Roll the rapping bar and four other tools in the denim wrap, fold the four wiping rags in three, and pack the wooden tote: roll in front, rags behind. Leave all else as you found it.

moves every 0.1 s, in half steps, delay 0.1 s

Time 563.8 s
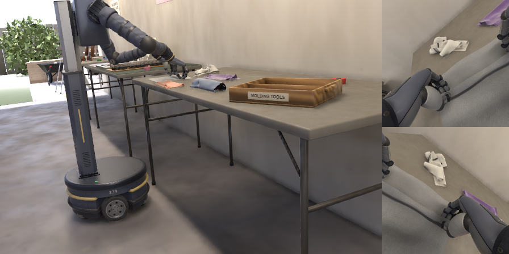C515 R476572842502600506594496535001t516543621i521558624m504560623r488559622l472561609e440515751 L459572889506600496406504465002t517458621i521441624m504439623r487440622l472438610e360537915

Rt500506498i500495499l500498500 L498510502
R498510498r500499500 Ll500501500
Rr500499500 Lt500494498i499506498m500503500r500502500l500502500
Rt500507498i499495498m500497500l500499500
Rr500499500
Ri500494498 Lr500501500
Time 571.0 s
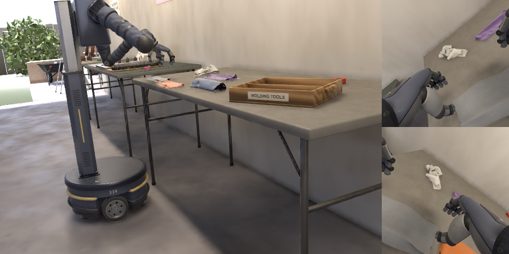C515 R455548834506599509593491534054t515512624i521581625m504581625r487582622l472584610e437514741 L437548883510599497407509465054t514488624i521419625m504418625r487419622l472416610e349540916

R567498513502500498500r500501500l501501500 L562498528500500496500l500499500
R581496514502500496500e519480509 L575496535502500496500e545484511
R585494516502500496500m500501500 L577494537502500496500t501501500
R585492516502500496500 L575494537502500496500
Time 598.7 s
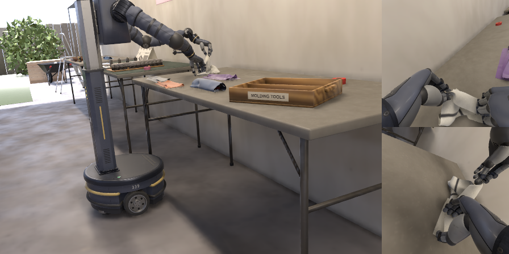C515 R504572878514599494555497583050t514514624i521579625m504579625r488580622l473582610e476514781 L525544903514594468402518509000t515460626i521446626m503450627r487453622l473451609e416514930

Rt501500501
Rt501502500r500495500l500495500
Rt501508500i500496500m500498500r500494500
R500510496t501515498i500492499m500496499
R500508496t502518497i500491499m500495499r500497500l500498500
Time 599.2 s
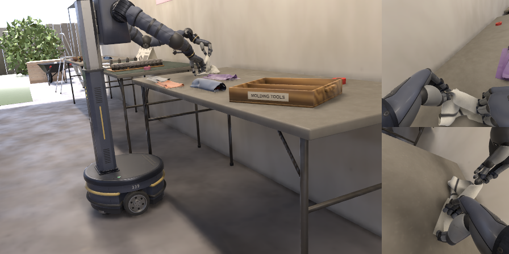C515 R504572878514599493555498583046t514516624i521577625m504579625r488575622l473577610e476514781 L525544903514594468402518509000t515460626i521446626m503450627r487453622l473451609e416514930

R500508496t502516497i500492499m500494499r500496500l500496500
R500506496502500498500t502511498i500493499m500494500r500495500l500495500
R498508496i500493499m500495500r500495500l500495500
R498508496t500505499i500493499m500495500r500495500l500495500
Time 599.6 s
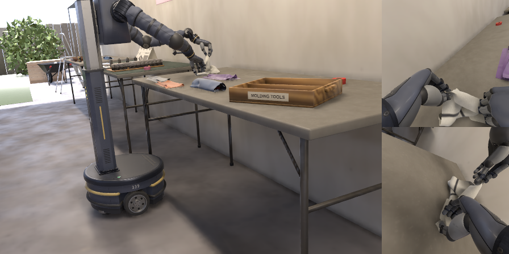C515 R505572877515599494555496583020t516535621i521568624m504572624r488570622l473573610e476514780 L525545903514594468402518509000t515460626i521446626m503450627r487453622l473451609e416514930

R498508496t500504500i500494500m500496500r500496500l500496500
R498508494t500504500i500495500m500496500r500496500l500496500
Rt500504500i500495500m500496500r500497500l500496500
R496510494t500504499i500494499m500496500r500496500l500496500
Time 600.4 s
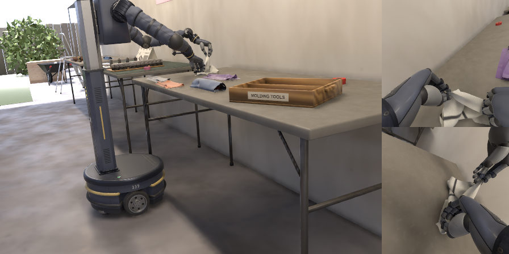C515 R504572877516599495555495584003t516543620i521560624m504563625r488560622l472562610e475515779 L525545903514594468402518509000t515460626i521446626m503451627r487453622l473451609e416514930

Rt500504499i500494499m500496499l500497500
R497510492r500498500
R495512492500500500500
R495512492t501504499i500494498m500496499r500498500l500499500
hold
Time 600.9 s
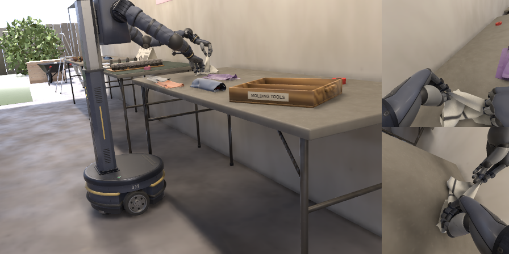C515 R504572876517599496554494584001t516544620i521558624m504562624r488558622l472560610e475515778 L525545903514594468402518509000t515460626i521446626m503451627r487453622l473451609e416514930

Rt501504499l500499500
R498510494t501505499m501495499r500499500
hold
R498510494498502502500i500496499r500498500l500499500
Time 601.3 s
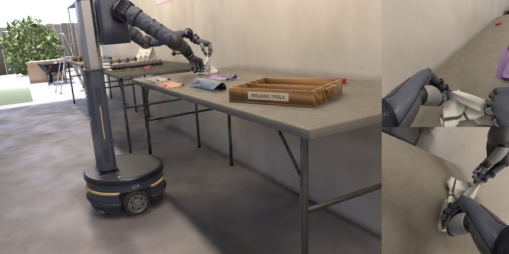C515 R504572876517599496554494584000t516547620i521556623m504559624r488557622l472559610e475515778 L525545903514594468402518509000t515460626i521446626m503451627r487453622l473451609e416514930

Rm500497499l500498500
Rt501503498i499495499
Rr500499500
Rm500498500
Rt501504499i500495499
hold
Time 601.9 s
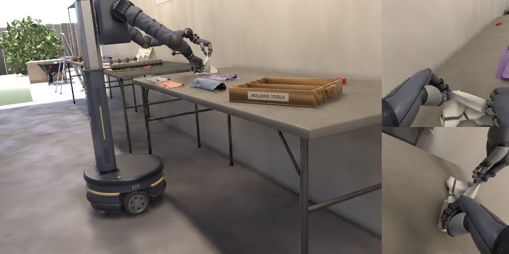C515 R503572876516599496555494583000t515546620i520555624m504556623r488554622l472557610e475515778 L525544903514594468402518509000t515460626i521446626m503451627r487453622l473451609e416514930

R500508494r500499500l500499500
R500504494498502504500t502505498i500494498m500498500l500498500
R502496494500504504500t502506498r500498500
R502488494500506506500
R500478496502506506500t501503499i499495498
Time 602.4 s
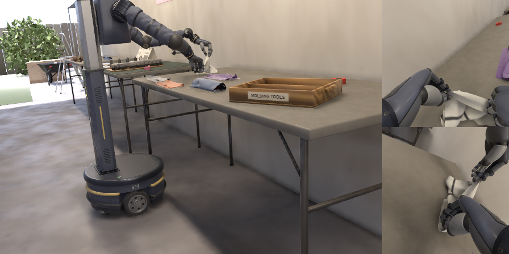C515 R503571875514599496557495582000t515547621i521555624m504555624r488553622l472555610e475515777 L525545903514594468402518509000t515460626i521446626m503451627r487453622l473451609e416514930

R500474496502506506500t501499501i499497499m500501500l500499500
R500476496502506506500t501500500i499496499m499500500
R500500500500500500500t500493503i500501501m500500501r500497500l500497500
Rt500497503i500498501m500498501r500495500l500495500 L500500500
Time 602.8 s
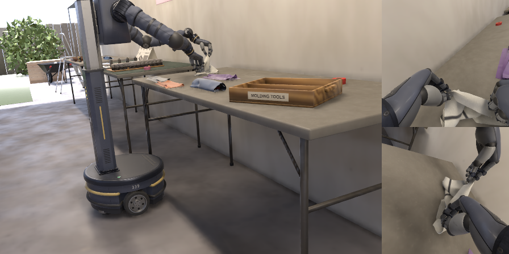C515 R503566874510599497560496580000t515545622i520555625m504555624r488552622l472554610e476513776 L525544903514594468402518509000t515460626i521446626m503451627r487453622l473451609e416514930

Ri501497501m500497501
Rt500502501i500495500m500496500
Rt500505500i500494499m500495500
Ri500494499m500495500
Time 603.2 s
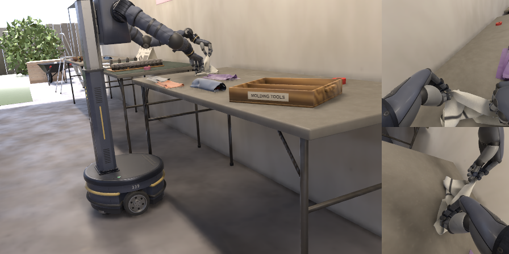C515 R503568874511599496559496581000t515542625i521553626m504552625r488547622l472549610e476514776 L525544903514594468402518509000t515460626i521446626m503451627r487453622l473451609e416514930

Rt501505499m500497500
Rt501509497i499494498m500498499
Rt502516494i499491496m500497497
Rt502520492i498488495m501495497
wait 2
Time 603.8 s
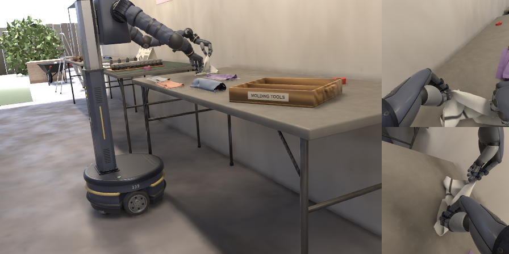C515 R503568874511599496559496581000t514544624i521552626m504550625r488547622l472549610e476514776 L525544903514594468402518509000t515460626i521446626m503451627r487453622l473451609e416514930

hold
R500494500
R500488498t502514495i500490496m500496498
R498480494t502509497i500493498m500499499r500502500l500502500
R495476490t501502499i501498499m500502500r500505500l500505500
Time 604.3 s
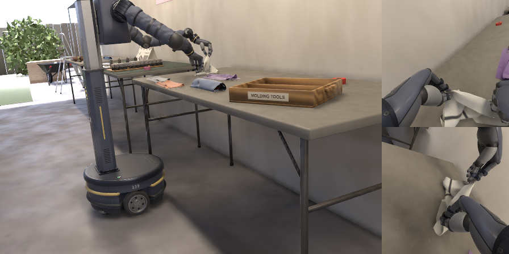C515 R503567874511599497559496581000t514544624i520552626m505550625r488547622l472549610e476513776 L525544903514594468402518509000t515460626i521446626m503451627r487453622l473451609e416514930

R495474490502504502500t501489500i500509499m500511500r500514500l499516501
R497476488502506506500t501496500i500502500m500503500r500505500l500505500
R497480486504508506500t501489500i500506499m500509500r500507499l500508500
R497482486504508506500t500496500m500502500r500502500l501502499
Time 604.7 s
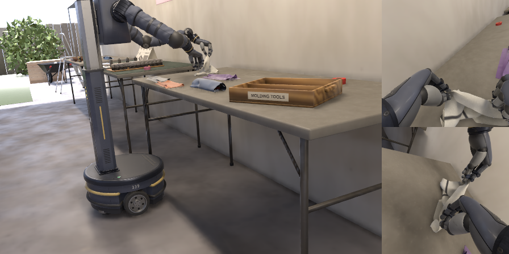C515 R502562872509600497561496579003t515538625i521557626m504557625r487557622l471560610e476512773 L525544903514594468402518509000t515460626i521446626m503451627r487453622l473451609e416514930

R495486486505508508500t500489500i500512500m500511500r500508500l501508499
R497486488505508508500t500498500i500504501m500502500r500504500l501503499
R497490490504506506500t500491500i500510500m500509500r500509500l501509500
R498494494502504504500t500486500i500513500m500513500r500512500l500513500
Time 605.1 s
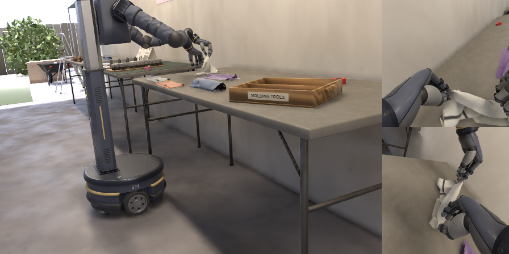C515 R502558870505600501566497575019t515530625i521564626m504564625r488563622l472565609e476511770 L525544903514594468402518509000t515460626i521446626m503451627r487453622l473451609e416514930

Rl500512500
Rr500509500l500509500
Rl500504500
hold
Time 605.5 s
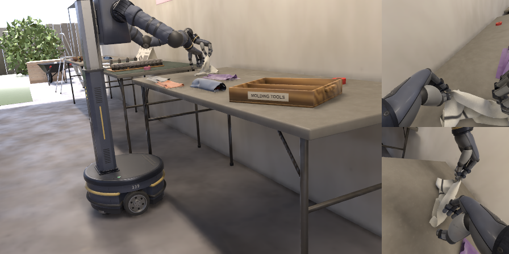C515 R501558869503600502567497574045t515517625i521577626m504576625r487575622l473578609e476511769 L525544903514594468402518509000t515460626i521446626m503451627r487453622l473451609e416514930

hold
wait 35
L500496496
L501490490
L505484480502500498500
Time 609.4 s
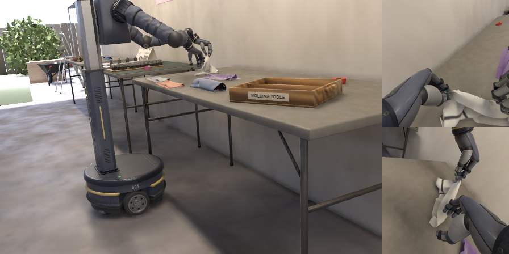C515 R501558869503600502567497574046t515516625i521577626m504577625r487577622l473580609e476511769 L525544903514594468402518509000t515460626i521446626m503451627r487453622l473451609e416514930

L508480473502500496500
L510476469502500496500
L510476469
L506482477502500498500
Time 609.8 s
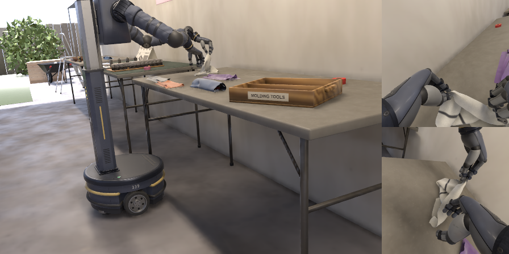C515 R501558869503600502567497574046t515516625i521577626m504577625r487577622l473580609e476511769 L527540898516594469402520509000t515460626i521446626m503451627r487453622l473451609e418513928

L503490486
L501494492
hold
hold
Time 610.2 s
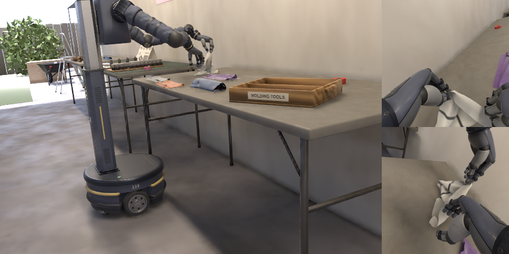C515 R501558869503600502567497574046t515516625i521577626m504577625r487577622l473580609e476511769 L528538894517594470403520509000t515460626i521446626m503451627r487453622l473451609e419513927

hold
hold
Rt500501500l500499500
R498502502500498500500
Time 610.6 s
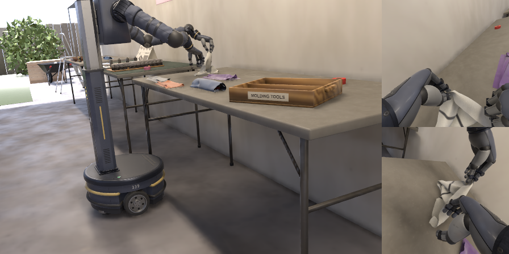C515 R501558869503600502567497574046t515516625i521577626m504577625r487577622l473580609e476511769 L528537894517594470403520509000t515460626i521446626m503451627r487453622l473451609e420513927

R496504504500496500500t500502500i500498500m500499500r500499500l500498500
R492510507500492500500
R491514509500488500500r500497500l500498500
R491518511500486502500t500506499i500497499m500498499
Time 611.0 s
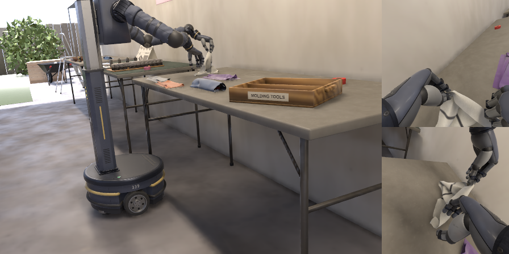C515 R501559870503600502565497576043t515518625i521576626m504576625r487577622l472578609e476511770 L528537894517594470403520509000t515460626i521446626m503451627r487453622l473451609e420513927

R491518513500484502500t500503500i500497500m500497500r500497500l500498500
R495518510500486502500t500505500i500496500m500499500
R498520506500490500500t500499500i500499500m500498500r500499500
R502524504500494500500t500499500
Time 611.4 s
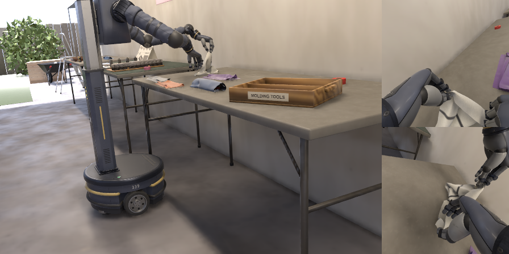C515 R499563872501600502556498583037t515522624i521573626m504574625r487574622l472576609e476512771 L528537894517594470403520509000t515460626i521446626m503451627r487453622l473451609e420513927

R504528502i500501500
R506526500
R504524498
R502518498
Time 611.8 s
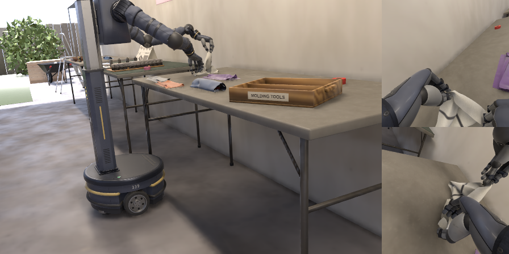C515 R500568873501600502554498584037t515521624i521573625m504573625r487573622l472576609e475513772 L528537894517594470403520509000t515460626i521446626m503451627r487453622l473451609e420513927

R500512500
hold
hold
hold
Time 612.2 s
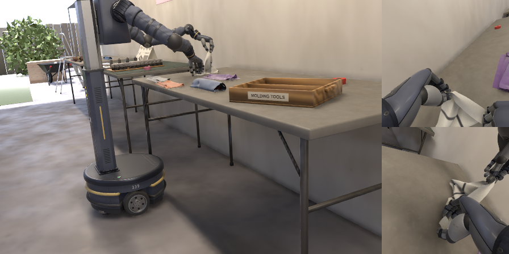C515 R500571872501600502554498584037t515521624i521573625m504573625r487573622l472576609e474514772 L528537894517594470403520509000t515460626i521446626m503451627r487453622l473451609e420513927

hold
hold
R500502500
hold
R498504500
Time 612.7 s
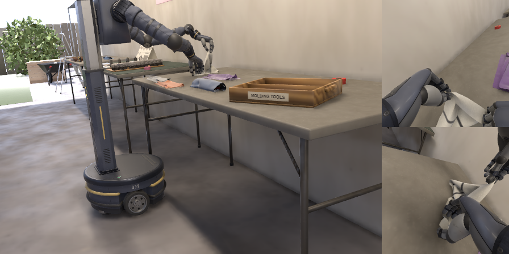C515 R500571872501600502554498584037t515521624i521573625m504573625r487573622l472576609e474514772 L528537894517594470403520509000t515460626i521446626m503451627r487453622l473451609e420513927

Rt500502500i500499500r500494500l500494500
Rt501507499i500496499m500499500
Rt500502500i500499500m499500500
Rt500507499i500496500m500498500r500498500l500497500
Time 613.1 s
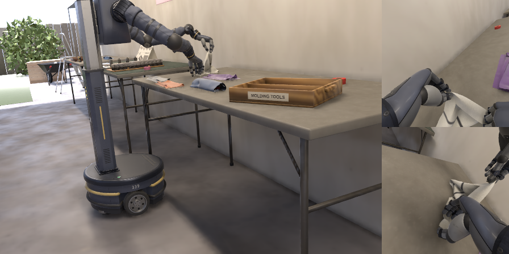C515 R500572872501600502554498584034t515523624i521571625m504573625r487569622l472571609e474515772 L528537894517594470403520509000t515460626i521446626m503451627r487453622l473451609e420513927

Rt501512497i500493499m500496499r500498500
R500502500t501516496i500491498m500495499l500498500
Rt501510498m500495500r500497500l500497500
R500502500t500501500i500499500m500498500r500497500
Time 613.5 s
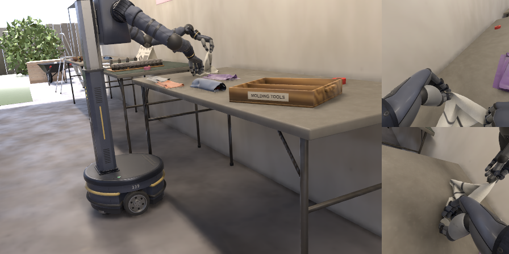C515 R500572872501600502554498584016t516535622i521564624m504569624r488566622l472569609e474515772 L528537894517594470403520509000t515460626i521446626m503451627r487453622l473451609e420513927

R500502500t499495502m500498500r500497500l500496500
R500504500t499494502r500497500
Rt499495502i500501501m500500501
Rt499488502i500507501m500505501r500509500l500508500
R500500500t499487502r500511500
